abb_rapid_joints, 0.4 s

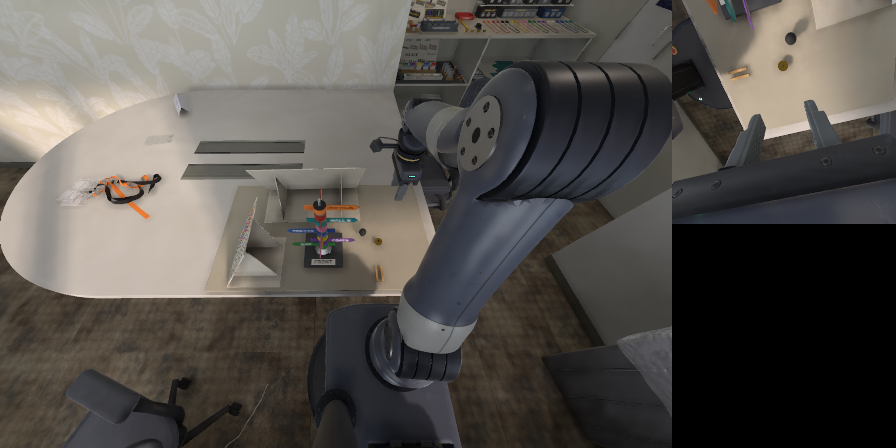R joints 4 22 91 0 67 84, 463 -28 327, 0 1 -100, 100 3 0, 47. Torso joints 545. Base. Head 0 56. Camera 12 153 818, 56 0 -83, 0 -100 0
MoveAbsJ [4.2,21.6,91.3,0.5,67.1,83.7], vmax, fine, tool0;
g_MoveTo 47.1;
Set_torso [544.5];
Set_base [0.0,0.0,0.0];
Set_head [-0.1,56.1];

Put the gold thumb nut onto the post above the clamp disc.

MoveAbsJ [4.9,29.6,96.9,0.0,53.5,83.4], vmax, fine, tool0;
Set_base [0.0,-0.1,0.0];
